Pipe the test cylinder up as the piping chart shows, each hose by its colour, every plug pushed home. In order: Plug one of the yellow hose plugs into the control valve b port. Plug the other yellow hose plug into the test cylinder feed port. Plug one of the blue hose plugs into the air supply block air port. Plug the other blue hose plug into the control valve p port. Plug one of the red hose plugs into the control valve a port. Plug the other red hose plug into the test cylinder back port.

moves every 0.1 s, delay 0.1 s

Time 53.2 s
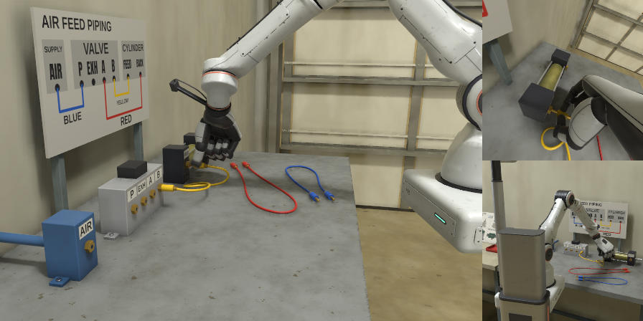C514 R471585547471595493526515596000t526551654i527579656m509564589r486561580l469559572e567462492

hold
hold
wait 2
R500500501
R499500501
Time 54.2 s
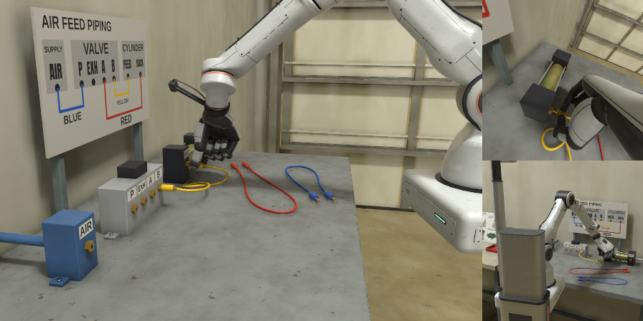C514 R470585547471595493526515596000t526550654i527579656m509564589r486561580l469559572e566462492

R500499501500499499500
R499500501
R497500501500499499500
R495500501
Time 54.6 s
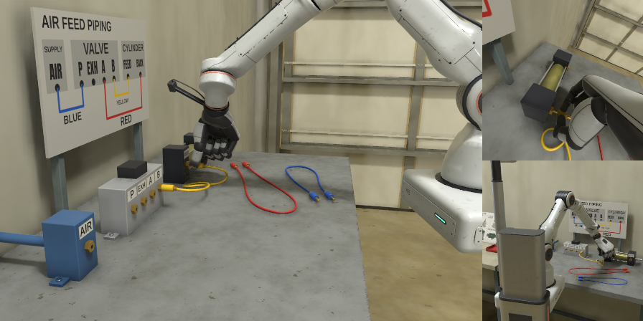C514 R470585547472596493525514596000t526550654i527579656m509564589r486561580l469559572e566463492

R492499502
R492500502
R492500501
R491499501
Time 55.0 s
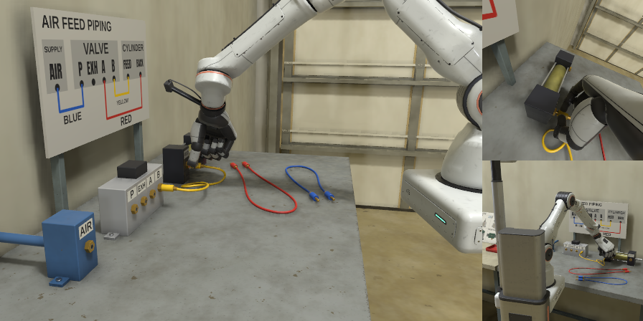C514 R468585548473596493525514596000t525551654i527579656m509564589r486561580l469559572e565464492

R490499501
R490500501t502515493i502486492
R492500501
hold
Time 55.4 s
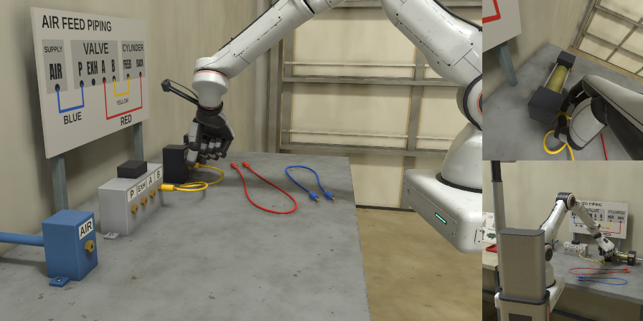C514 R466585548472596493525514596000t523551654i527579656m509564589r486561580l469559572e564465493

R493500501
hold
hold
R496500501
R498500501500500500500t504511495i501489494
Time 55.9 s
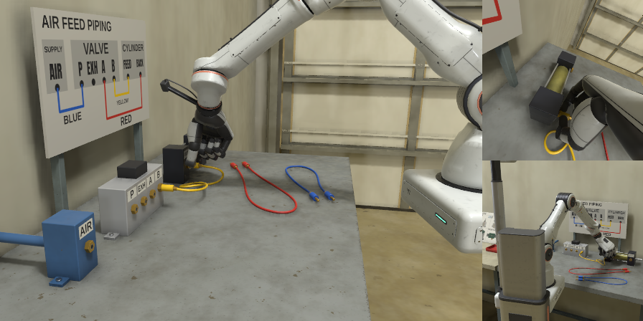C514 R465585548472596493525515596000t521551653i527580656m509564589r486561580l469559572e563466493

R499500500t501504498i500496498
Rt500499500i500501500
Rt500499500
Rt500498500i500502500
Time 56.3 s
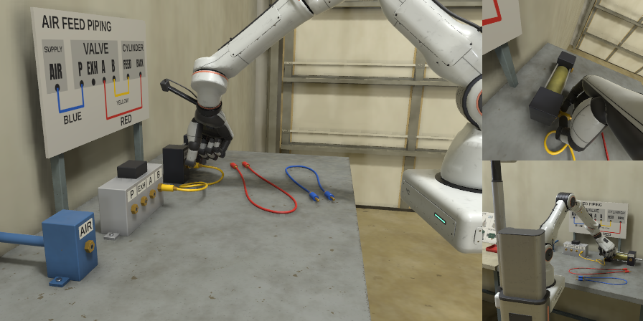C514 R465585549472596493525515596001t520550653i526581656m509564589r486561580l469559572e563465493

Rt500498500i500502500
Rt501494501i499508500m500499503r500499502l500499502
Rt503489503i499513500m500499508r500500505l501497504
Rt503492501i499509500m500498510r500498505l501497507
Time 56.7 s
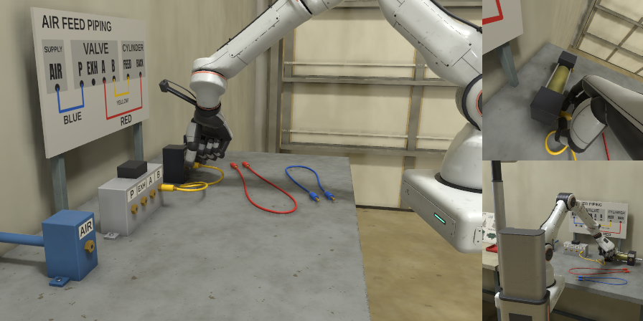C514 R465585548472596493525515596009t521545654i526587656m509563591r486560581l469558574e563466493

Rt502498500i499503500m500499510r500495506l500499505
Rm500500507r500497506l500499503
Rm500500505r500498505l501500502
Rt501501500l501500502
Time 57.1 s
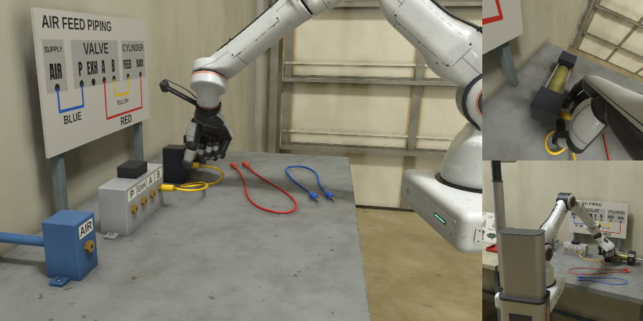C514 R465585548472596493525515596016t523540655i525593656m509562602r486556588l469556580e563466493

Rr500500503l501500502
R502496499l500500503
R507483498r500501502
R514469497l500500502
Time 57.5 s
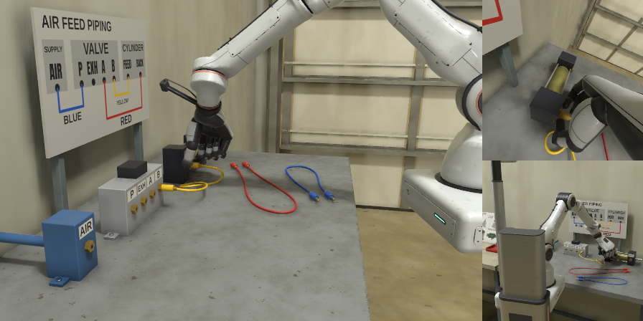C514 R465584548472596493525515596015t524541655i525593656m509561605r486556593l470556583e563465493

R528460495499498499500m500501501
R540462492498495498500t500502500i500498500r500500501
R543472492494486496500t500502499m500501500r500501500
R541484493491478493500t500501500r500500501
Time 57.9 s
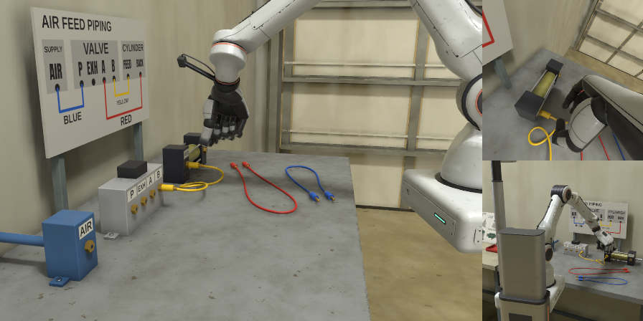C514 R476570546473596491522515596015t524541655i525592656m509562605r486557594l470556584e577453489

R537492494490475493500t500502499i500498499m500500499r500500499
R533497494490474495500t500500501i500499500m500500501r500499500
R531500494491474497500t500501500i500498500m500499500r500500499
R530502493492475498500t500500501i500500501m500500501r500500501
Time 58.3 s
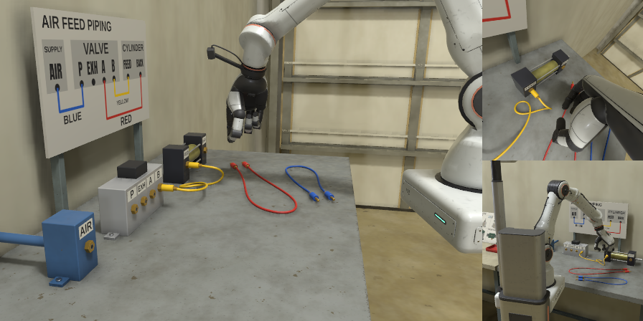C514 R493565542489595471489527596012t524543654i525590656m509562605r486557593l470556584e591446489

R529503492493475499500
R529504492494475500500
R529504493494476501500
R529505492494477502500
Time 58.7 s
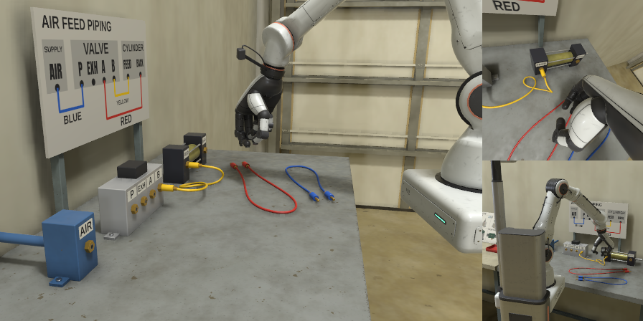C514 R507567538504592461454537581012t524543655i525590657m509562605r486557594l470556584e598443490

R529506492495476503500
R529506491495476504500
R529506491495477506500
R529506491496477507500
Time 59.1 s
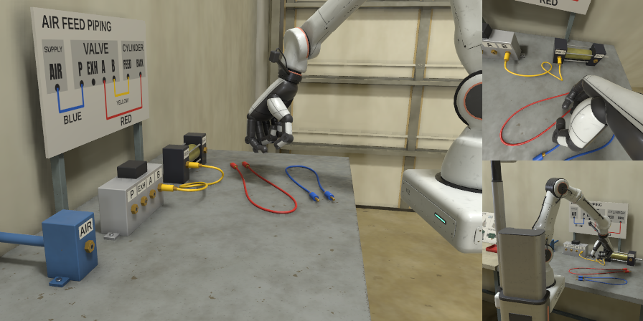C514 R521569533516589458424539553012t524543655i525591657m509562605r486557594l470556584e603442491

R530507490496477508500
R532508490496476509500
R533508490497477510500
R534509488498477512500
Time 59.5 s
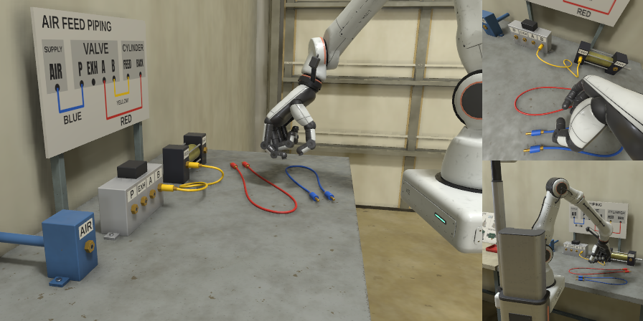C514 R535573529519590461406529520012t524543655i525591657m509562605r486557594l470556584e607442493

R534509486498477513500
R534509486498477514500
R527507489499482512500
R519505491499488509500
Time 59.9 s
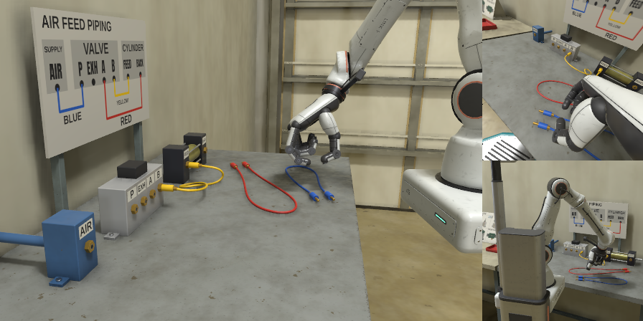C514 R550576524512593466401508486012t524543655i525591657m509562605r486557594l470556584e611441495

R512503494499492505500
R508502496499495502500
R504501497499497501500
R502501498
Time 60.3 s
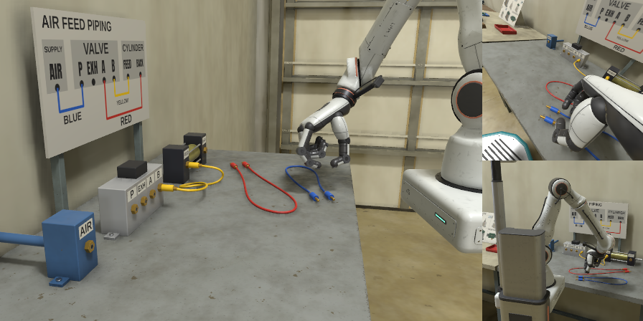C514 R554578522508594468403500476012t524543655i525591657m509562605r486557594l470556584e612442497

R501500499500499500500
hold
hold
hold
hold
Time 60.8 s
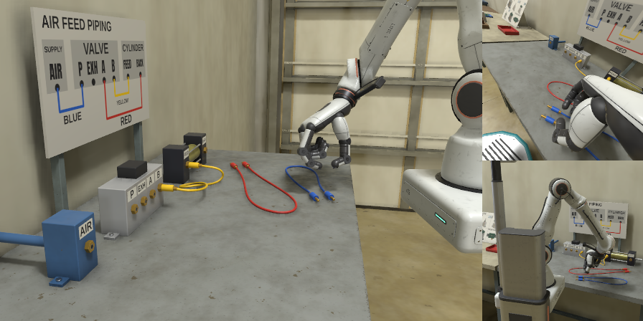C514 R555578522508594468403499474012t524543655i525591657m509562605r486557594l470556584e612442497

R500500500
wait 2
R501512494500499500500
R503524489500497500500
R504527488499497500500
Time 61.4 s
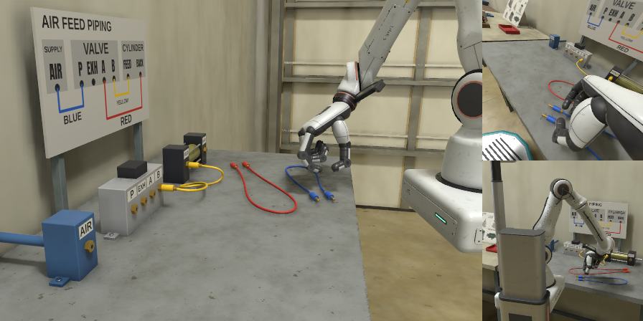C514 R555582520509594467404499473012t524543655i525591657m509562605r486557594l470556584e611442499

R504525489500498500500
R503519490
R503512492500499500500
R506508496
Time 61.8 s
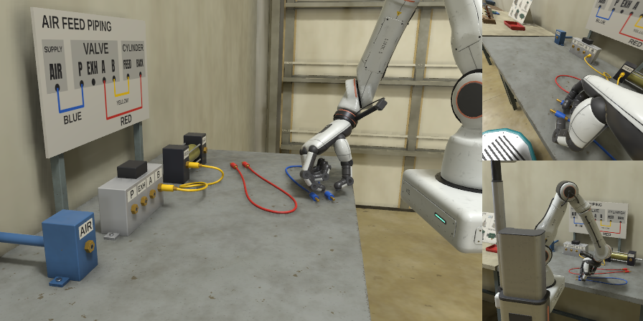C514 R556592516510594467405500470012t524543655i525591657m509562605r486557594l470556584e606446505

R508506499
R508504501
R509505500t500503500i500497500
R509506500t500502499i500498499r500500499
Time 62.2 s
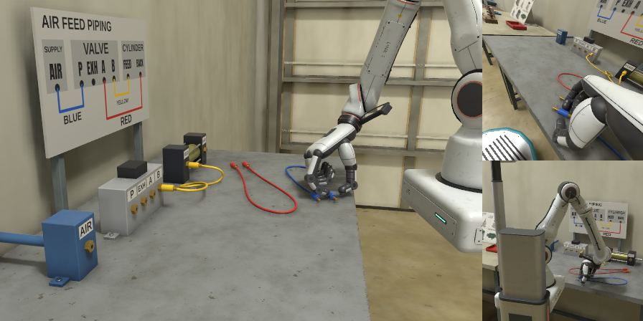C514 R559594516509594467405499470012t524543655i525590657m509562605r486557594l470556584e606447507

R509505500t500505498i500495498m500500497r500501496l501500498
Rm500499495r500500496l501500496
R502500500t500503499r500500496
Rt500503499i500497499m500500495r500500496l500501496
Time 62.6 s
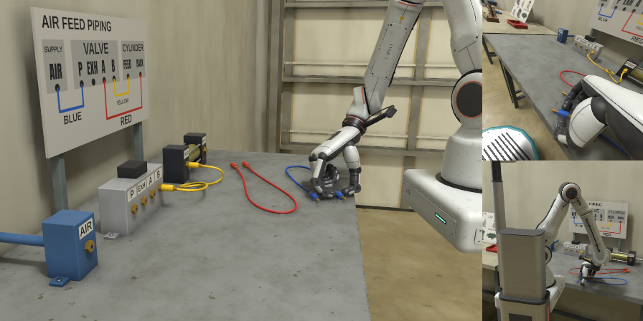C514 R562595516510594467405499470004t524548653i525585655m509561601r486557590l470556582e607447509

Rt500504499i500497499m500500496r500500496l500501497
Rt501504499i501496499m500500496r500501496l500501497
Rt501505499i501496499m500500496r500501496l500501497
R500500500i501495499m500501496l500501497
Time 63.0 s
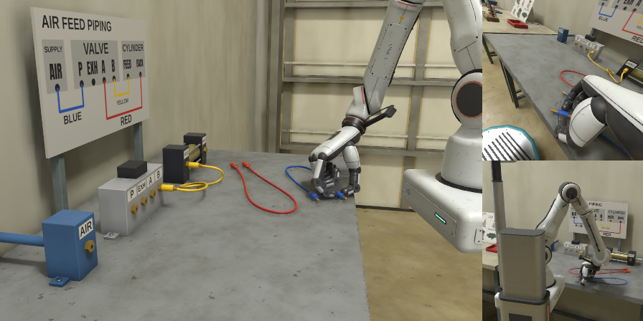C514 R562595516510594467405500470000t525551653i526583654m509561596r486558585l470557577e607447509

Rt500505498r499502498
Rt501507498i501494498m500501499
Rt501508497i501493497
Rt501509497i501492497
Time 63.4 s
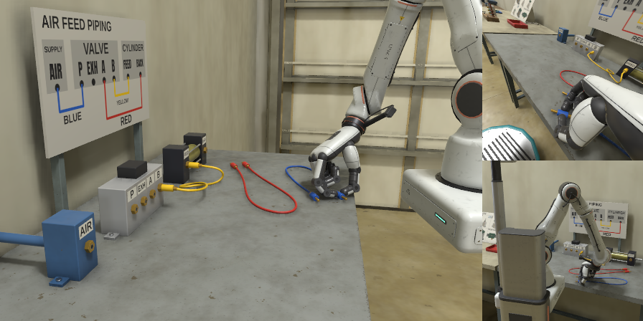C514 R562595516510594467405500470000t525552653i526582655m509562593r486559583l469558575e607447509

Ri501491497
Rt501510496
Rt501511496i502490496
R500499499t501511495i502489495m500501499r500501499
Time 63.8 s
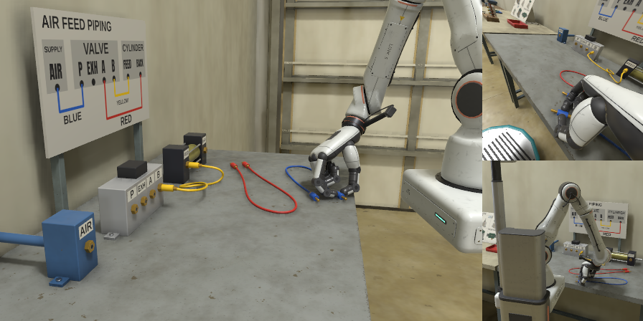C514 R562595516510594467405500470000t525552654i526582656m509563593r486559583l469558575e607447509

R500497499
R500493499t501512494i502488494l500501499
R500488499
R499483499t501514493i503486493m500500499r500501498l501501499
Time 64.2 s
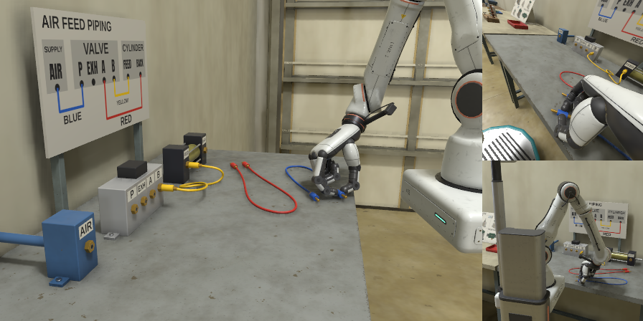C514 R562593516510594467405500470000t525552654i526581656m509563592r486560582l469558574e608446507

R498479498
R497476498t501515493m500500498l500500499
R496478497
R496482496
